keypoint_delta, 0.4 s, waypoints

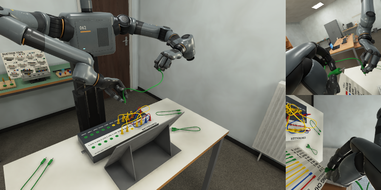R -90 405 732, 68 68 -26, 36 -1 93, 5, tips 17 34 124, 24 56 125, 6 56 125, -13 42 57. L 80 278 788, -47 85 -23, 44 45 78, 0, tips 18 -33 107, 25 -56 109, 6 -44 66, -13 -42 58. Base. Camera 763, 1 46 89, 100 -2 0

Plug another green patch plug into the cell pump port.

R494452510503498503499498494t501510497i500496499m500493497r500499501 L462615518578512456569514462t501496498i500504498m500500500r500501501 B500500500
